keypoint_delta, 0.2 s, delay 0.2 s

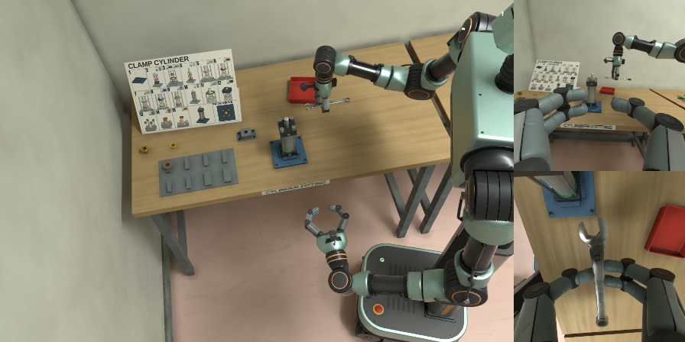R 127 1296 1117, 0 100 4, -15 -4 99, 10, tips 0 -14 129, 12 12 130, -12 12 130. L 92 1237 662, -16 -11 98, 99 0 16, 29, tips 0 24 129, 12 -23 131, -12 -23 131. Base. Camera 2317, -7 84 54, 100 9 0

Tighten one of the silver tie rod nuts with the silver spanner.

R478474456502499509499500489t500505497i500496498m500496498 L500500500496500499505500501t500500500i500501500m500500500 B500500500
